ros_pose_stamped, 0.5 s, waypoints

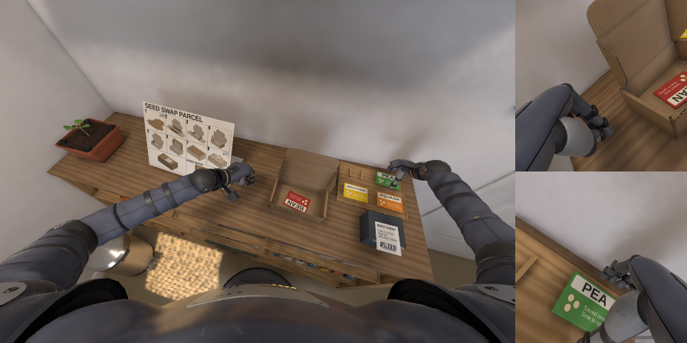R 548 -587 872, -2 -1 -100, 94 -34 -1, 89, tips 15 -5 125, 21 99 126, 4 100 126, -13 100 122, -28 98 106. L 481 29 937, 8 -29 -95, -76 60 -25, 0, tips 12 -50 121, 21 -47 124, 5 -53 125, -13 -50 121, -28 -53 109. Base. Head 0 56. Camera 122 0 1549, 56 0 -83, 0 -100 0
right_pose: {position: {x: 0.5479, y: -0.5866, z: 0.8715}, orientation: {x: -0.818, y: -0.576, z: 0.009, w: 0.002}}
right_gripper: {position: 0.0887}
right_thumb: {thumb_x: 0.0152, thumb_y: -0.0045, thumb_z: 0.1250}
right_index: {index_x: 0.0210, index_y: 0.0985, index_z: 0.1258}
right_middle: {middle_x: 0.0040, middle_y: 0.0998, middle_z: 0.1255}
right_ring: {ring_x: -0.0127, ring_y: 0.0999, ring_z: 0.1218}
right_little: {little_x: -0.0280, little_y: 0.0982, little_z: 0.1056}
left_pose: {position: {x: 0.4813, y: 0.0290, z: 0.9374}, orientation: {x: 0.419, y: -0.895, z: 0.152, w: 0.024}}
left_gripper: {position: 0.0000}
left_thumb: {thumb_x: 0.0125, thumb_y: -0.0497, thumb_z: 0.1208}
left_index: {index_x: 0.0208, index_y: -0.0468, index_z: 0.1242}
left_middle: {middle_x: 0.0052, middle_y: -0.0528, middle_z: 0.1255}
left_ring: {ring_x: -0.0127, ring_y: -0.0504, ring_z: 0.1214}
left_little: {little_x: -0.0277, little_y: -0.0531, little_z: 0.1093}
base: {forward: 0.0000, left: 0.0000, turn_left: 0.000}
head: {pan: 0.001, tilt: 0.976}

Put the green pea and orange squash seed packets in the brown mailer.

right_pose: {position: {x: 0.5513, y: -0.5883, z: 0.8467}, orientation: {x: -0.818, y: -0.576, z: 0.012, w: -0.001}}
right_gripper: {position: 0.0702}
right_thumb: {thumb_x: 0.0153, thumb_y: 0.0096, thumb_z: 0.1269}
right_index: {index_x: 0.0210, index_y: 0.0920, index_z: 0.1272}
right_middle: {middle_x: 0.0040, middle_y: 0.0957, middle_z: 0.1255}
right_ring: {ring_x: -0.0127, ring_y: 0.0997, ring_z: 0.1219}
right_little: {little_x: -0.0283, little_y: 0.0995, little_z: 0.1054}
left_pose: {position: {x: 0.4810, y: 0.0291, z: 0.9374}, orientation: {x: 0.419, y: -0.895, z: 0.152, w: 0.024}}
left_thumb: {thumb_x: 0.0208, thumb_y: -0.0791, thumb_z: 0.1015}
left_index: {index_x: 0.0189, index_y: -0.0285, index_z: 0.1136}
left_middle: {middle_x: 0.0053, middle_y: -0.0412, middle_z: 0.1188}
left_ring: {ring_x: -0.0127, ring_y: -0.0505, ring_z: 0.1215}
left_little: {little_x: -0.0275, little_y: -0.0538, little_z: 0.1093}
